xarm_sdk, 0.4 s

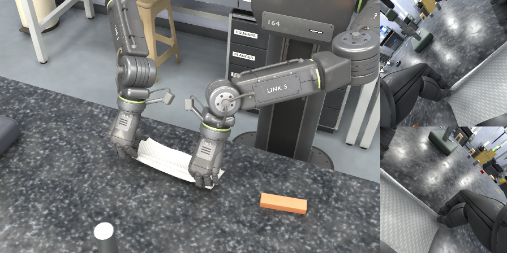R 612 -261 37, -15 1 -99, 99 -7 -15, 0, tips 12 33 105, 18 41 105, 5 42 105, -11 38 102, -23 39 92. L 624 -84 38, -15 1 -99, -99 6 15, 0, tips 13 -32 105, 18 -43 106, 4 -41 106, -11 -38 103, -23 -40 92. Camera 1239 143 836, -66 -27 -70, -38 93 0
right.set_servo_cartesian([611.8, -260.6, 36.8, -171.4, -0.2, 86.2])
right.set_gripper_position(0)
right.move_thumb(11.7, 32.7, 104.6)
right.move_index(18.3, 41.1, 105.2)
right.move_middle(4.9, 41.7, 105.4)
right.move_ring(-10.6, 38.1, 101.8)
right.move_little(-22.8, 39.3, 92.1)
left.set_servo_cartesian([623.6, -84.0, 38.1, 171.5, 0.0, -93.7])
left.set_gripper_position(0)
left.move_thumb(12.7, -31.6, 105.0)
left.move_index(17.6, -42.5, 105.6)
left.move_middle(4.2, -41.2, 105.6)
left.move_ring(-10.5, -38.1, 102.6)
left.move_little(-22.9, -39.9, 92.2)

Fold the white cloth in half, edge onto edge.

right.set_servo_cartesian([629.4, -261.6, 24.1, -171.8, -0.2, 86.2])
right.set_gripper_position(6)
right.move_thumb(15.8, 57.8, 92.8)
right.move_index(15.8, 26.1, 97.8)
right.move_middle(4.4, 34.2, 101.3)
right.move_ring(-10.5, 38.7, 102.6)
right.move_little(-22.7, 39.3, 92.1)
left.set_servo_cartesian([641.1, -84.4, 24.1, 171.9, 0.0, -93.6])
left.move_thumb(15.5, -57.4, 93.1)
left.move_index(16.1, -26.9, 98.5)
left.move_middle(4.2, -33.8, 101.3)
left.move_little(-22.8, -39.9, 92.2)
